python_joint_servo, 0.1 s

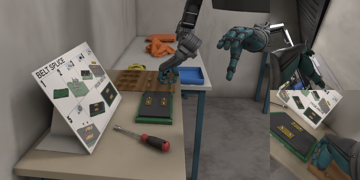R joints -7 24 -46 122 -26 -94 81, 341 -131 42, 0 0 -100, 84 -55 0, 0, tips 18 35 106, 19 55 108, 7 44 67, -10 41 59. L joints -10 45 -14 130 -44 -52 78, 539 325 299, 79 22 -57, -55 -15 -82, 96, tips 15 12 123, 21 -106 124, 4 -106 125, -13 -107 122. Torso joints 551. Base. Camera 1045 698 479, -49 -78 -39, -84 54 -2
right.servo_j([-0.123, 0.419, -0.808, 2.123, -0.446, -1.641, 1.408])
right.gripper.move(0.000)
right.move_thumb(0.018, 0.035, 0.106)
right.move_index(0.019, 0.055, 0.108)
right.move_middle(0.007, 0.044, 0.067)
right.move_ring(-0.010, 0.041, 0.059)
left.servo_j([-0.166, 0.790, -0.249, 2.263, -0.766, -0.914, 1.358])
left.gripper.move(0.096)
left.move_thumb(0.015, 0.012, 0.123)
left.move_index(0.021, -0.106, 0.124)
left.move_middle(0.004, -0.106, 0.125)
left.move_ring(-0.013, -0.107, 0.122)
torso.move(0.551)
base.move(0.000, 0.000, 0.000)

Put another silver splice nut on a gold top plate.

right.servo_j([-0.086, 0.534, -0.838, 2.165, -0.323, -1.480, 1.230])
right.move_thumb(0.018, 0.039, 0.105)
right.move_index(0.020, 0.051, 0.106)
right.move_middle(0.007, 0.044, 0.066)
